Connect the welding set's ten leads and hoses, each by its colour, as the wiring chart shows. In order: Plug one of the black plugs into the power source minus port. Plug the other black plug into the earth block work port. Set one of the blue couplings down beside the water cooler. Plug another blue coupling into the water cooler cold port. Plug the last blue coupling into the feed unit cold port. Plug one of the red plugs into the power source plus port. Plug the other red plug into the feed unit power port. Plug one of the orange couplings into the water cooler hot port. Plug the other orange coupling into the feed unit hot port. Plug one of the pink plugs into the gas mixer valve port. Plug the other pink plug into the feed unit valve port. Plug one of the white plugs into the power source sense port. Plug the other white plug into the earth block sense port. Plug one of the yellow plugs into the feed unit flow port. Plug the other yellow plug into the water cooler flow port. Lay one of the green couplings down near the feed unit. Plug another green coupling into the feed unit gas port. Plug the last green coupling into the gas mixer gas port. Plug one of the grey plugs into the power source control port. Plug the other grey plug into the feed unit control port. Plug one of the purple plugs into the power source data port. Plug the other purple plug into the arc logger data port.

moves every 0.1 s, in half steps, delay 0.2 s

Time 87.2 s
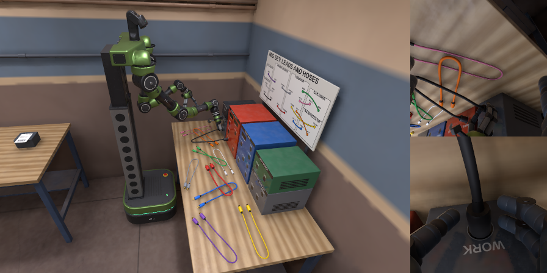C534 R544749650528595515479491597040t500471646i512528647m488528647e460687602 L480723698527593474569500572126t500575646i512426647m488426647e381706664

R475442491512508493500
R471442486521516489500
R467454484529522486500
R467466482531526486500
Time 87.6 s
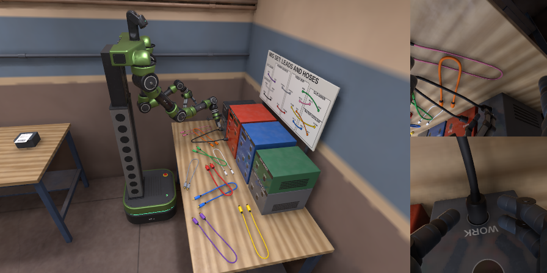C534 R541741650532593518482487598040t500471646i512528647m488528647e456691599 L480723698527593474569500572126t500575646i512426647m488426647e381706664

R471478482531526488500
R473484484529526488500
R475486483529526490500
R475486485528526492500
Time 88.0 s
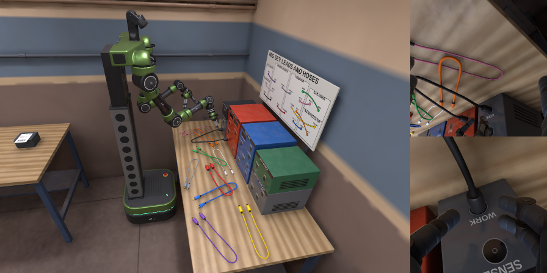C534 R537737647542586528495471596040t500471646i512528647m488528647e449697592 L479723698527593474569500572126t500575646i512426647m488426647e381706664

R475488485528526494500
R473488486528526494500
R473488486526526494500
R473488488526526496500
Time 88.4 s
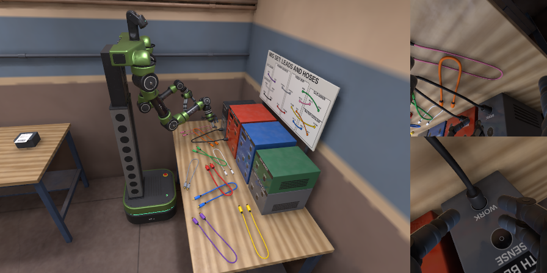C534 R533735645550580534507457590040t500471646i512528647m488528647e443701586 L479723698527593474569500572126t500575646i512426647m488426647e382706664

R475488487526524496500
R475490487524524499500i500499500m500499500
R475488487524524499500
R475490487524526501500
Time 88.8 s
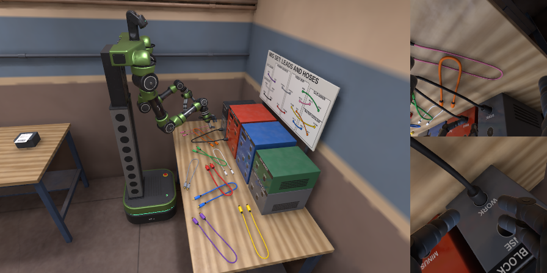C534 R530733644556574538518445581040t500471646i512528647m488528647e438703582 L479723698527593474569500572126t500575646i512426647m488426647e382706664

R475488487524526501500
R475488485522526501500
R475488485522524503500
R475488485522524503500
